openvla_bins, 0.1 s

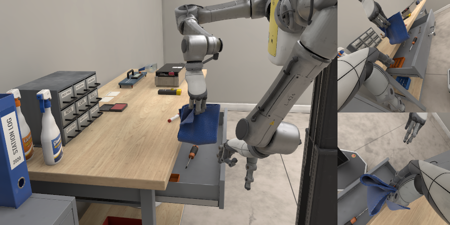R 110 -16 1202, -2 70 71, 9 71 -70, 8, tips 16 38 135, 26 62 136, 7 62 136, -11 44 70. L 199 174 947, -10 85 52, 49 50 -71, 104, tips 9 10 133, 26 -112 135, 7 -113 135, -11 -44 71. Camera 688, -3 -95 -32

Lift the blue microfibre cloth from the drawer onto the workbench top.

128 128 128 128 128 128 11 128 128 128 128 128 128 128 128 128 128 128 128 128 128 128 128 128 128 255 128 128 128 128 128 128 128 128 128 128 128 128
